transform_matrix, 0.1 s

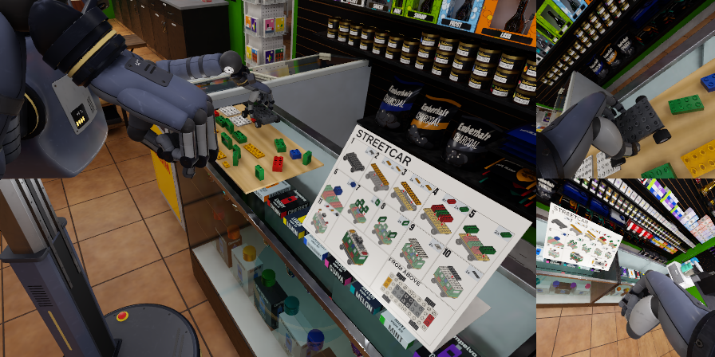R 427 -398 442, 3 0 -100, 100 1 3, 0, tips 21 44 80, 17 48 125, 6 43 74, -10 40 66, -22 39 60. L 517 485 102, 0 0 -100, -86 -51 0, 39, tips 15 -9 125, 15 -82 126, 6 -45 63, -10 -43 55, -22 -42 51. Base. Camera 511 -748 674, 2 82 -58, 100 -3 0
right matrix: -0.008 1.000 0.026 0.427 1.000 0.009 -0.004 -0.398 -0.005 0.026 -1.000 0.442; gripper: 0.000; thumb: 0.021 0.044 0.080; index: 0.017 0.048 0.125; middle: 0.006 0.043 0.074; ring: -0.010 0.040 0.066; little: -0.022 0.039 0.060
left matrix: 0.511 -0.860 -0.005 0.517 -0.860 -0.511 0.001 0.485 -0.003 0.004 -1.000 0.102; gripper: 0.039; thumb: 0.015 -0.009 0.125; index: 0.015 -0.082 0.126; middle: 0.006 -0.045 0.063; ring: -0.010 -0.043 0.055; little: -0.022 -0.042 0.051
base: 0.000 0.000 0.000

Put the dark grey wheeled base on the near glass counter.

right matrix: -0.035 0.996 0.087 0.437 0.999 0.034 0.004 -0.380 0.001 0.087 -0.996 0.406; thumb: 0.021 0.045 0.080; index: 0.017 0.047 0.124
left matrix: 0.511 -0.860 -0.005 0.521 -0.860 -0.511 0.001 0.447 -0.003 0.004 -1.000 0.114; gripper: 0.024; thumb: 0.017 -0.032 0.122; index: 0.017 -0.060 0.122; ring: -0.010 -0.044 0.055; little: -0.021 -0.042 0.051
